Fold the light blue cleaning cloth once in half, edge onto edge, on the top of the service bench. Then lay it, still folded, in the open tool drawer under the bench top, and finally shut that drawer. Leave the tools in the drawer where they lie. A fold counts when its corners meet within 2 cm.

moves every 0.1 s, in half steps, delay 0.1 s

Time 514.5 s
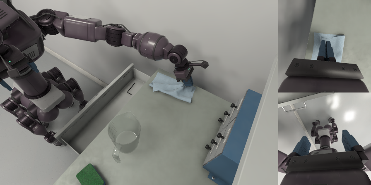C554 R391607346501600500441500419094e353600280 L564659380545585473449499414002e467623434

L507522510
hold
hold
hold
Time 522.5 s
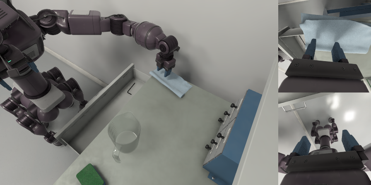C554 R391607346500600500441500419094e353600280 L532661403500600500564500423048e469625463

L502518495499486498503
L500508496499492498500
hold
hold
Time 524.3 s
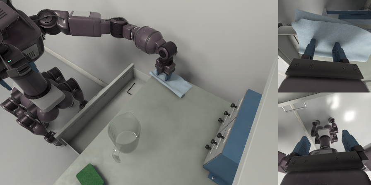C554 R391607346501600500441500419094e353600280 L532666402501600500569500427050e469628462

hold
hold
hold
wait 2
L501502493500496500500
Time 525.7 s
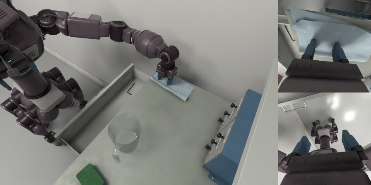C554 R391607346501600500441500419094e353600280 L533666393500600500579500438050e469627451

L502504477500490500500
L501504484
hold
hold
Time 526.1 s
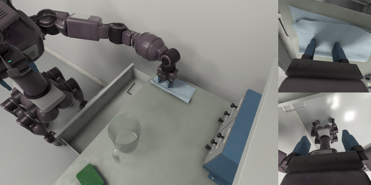C554 R391607346501600500441500419094e353600280 L534666389500600500581500442050e469627447

L496478504
L487456509500498500490
L468454525498498501488
L450472538497500499482
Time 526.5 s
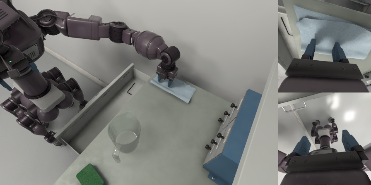C554 R391607346501600500441500419094e353600280 L532660391500600500582500443050e469626454

L452490538
L463498525
L479500513
hold
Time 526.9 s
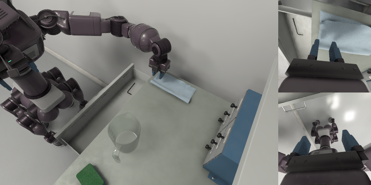C554 R391607346501600500441500419094e353600280 L522658398501600499582498442032e469627466

hold
hold
hold
L500500500
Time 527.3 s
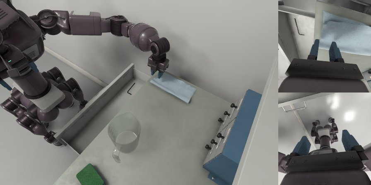C554 R391607346501600500441500419094e353600280 L522658398501600499582499443032e469627466

L501500502500504500500
L501502502500512500500
L502502504500522500500
L503502505502528499500
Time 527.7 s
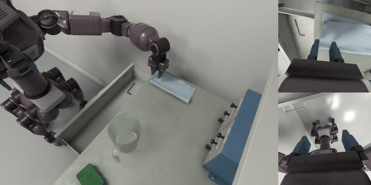C554 R391607346501600500441500419094e353600280 L522658398501600499578499437032e469627466

L504502507502532499500
L503502505500536500500
L503502505500536500500e501492506
L503504505500536500500
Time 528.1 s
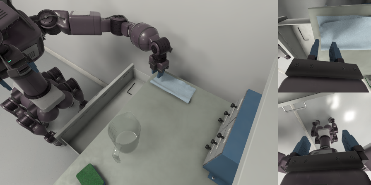C554 R391607346501600500441500419094e353600280 L523658400501600499560499420032e469626467

L504502507500536500500
L502502508500534500500
L502502508500534500500
L503502505500536500500
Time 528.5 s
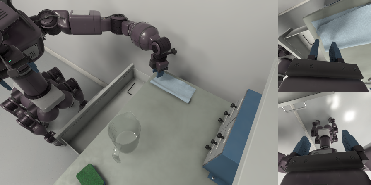C554 R391607346501600500441500419094e353600280 L523659401501600499536499407032e469626469

L503502505501536502500
L504504507503534501500
L504504507502534499500
L504502507500536500500
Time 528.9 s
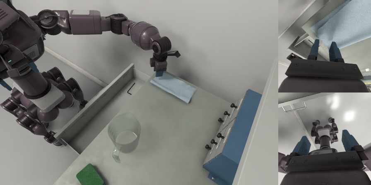C554 R391607346501600500441500419094e353600280 L524659403500600500510500400032e469626469

L503504505500536500500
L503506505500534500500
L502510508500530500500
L502518508500524500500
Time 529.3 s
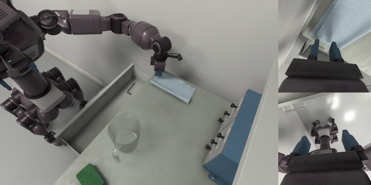C554 R391607346501600500441500419094e353600280 L525660404500600500483500401032e469626470

L501522506500518500500e498500505
L501524502
L501516502
L500510500
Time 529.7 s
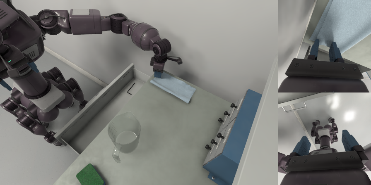C554 R391607346501600500441500419094e353600280 L525665405500600500473500404032e468627471

L500504500500500500500
L500500500
hold
L500492500500496500500
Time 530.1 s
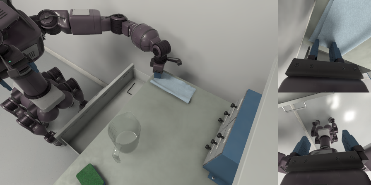C554 R391607346501600500441500419094e353600280 L525666405500600500473500404032e468627471

L499480498500488500500
L499474498500478500500
L498480496500470500500
L497488495500466500500
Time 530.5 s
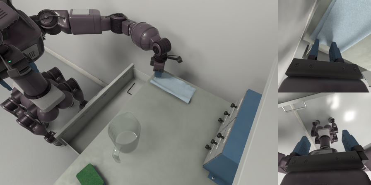C554 R391607346501600500441500419094e353600280 L525661405500600500488500401032e468625470

L499494494498464501500
L497496495498462501500
L497496495500462500500
L497496495500464500500
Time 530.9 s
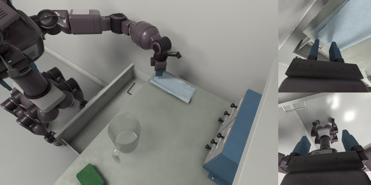C554 R391607346501600500441500419094e353600280 L524660403500600500516499401032e468626470

L497496495499464498500
L497498495499464498500
L497498495500464500500
L497498495500462500500e501496497
